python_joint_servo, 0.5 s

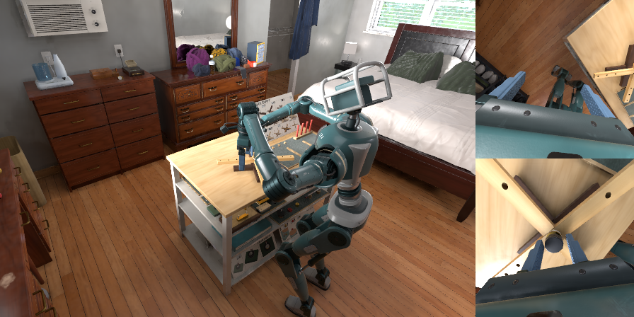R joints 96 15 -110 77 -80 74 132, 516 -58 106, -1 -1 -100, -96 -29 1, 45. L joints 167 76 -132 112 -61 115 -121, 309 381 388, 0 0 -100, 39 -92 0, 110. Torso joints 378. Base. Camera -181 1126 978, 48 -68 -55, -81 -59 3
right.servo_j([1.669, 0.267, -1.919, 1.340, -1.397, 1.296, 2.307])
right.gripper.move(0.045)
left.servo_j([2.923, 1.319, -2.306, 1.955, -1.070, 2.008, -2.110])
left.gripper.move(0.110)
torso.move(0.378)
base.move(0.000, 0.000, 0.000)

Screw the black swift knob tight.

right.servo_j([1.631, 0.276, -1.858, 1.338, -1.446, 1.340, 1.142])
